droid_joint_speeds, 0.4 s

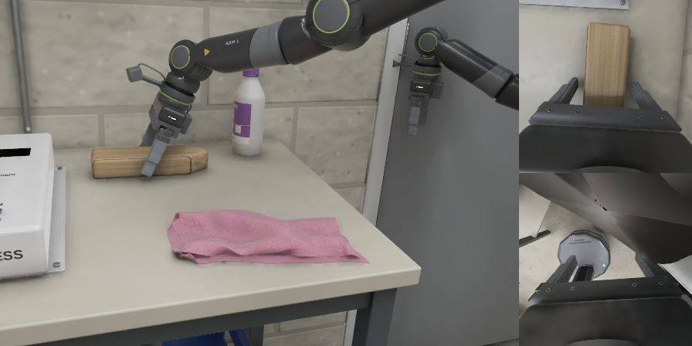R joints -8 -3 122 -3 -114 -3, 325 -235 855, 0 0 -100, 0 -100 0, 110. L joints 55 11 19 -6 -56 49, 735 329 846, 31 28 -91, 67 -74 0, 100. Torso joints 811. Camera 129 1100 1207, 40 -84 -37, -89 -44 6

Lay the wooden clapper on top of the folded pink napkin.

[0.00, 0.00, 0.00, 0.00, 0.00, 0.00, 0.00, 0.02, 0.00, -0.04, 0.00, 0.02, 0.00, 0.54, 0.000]
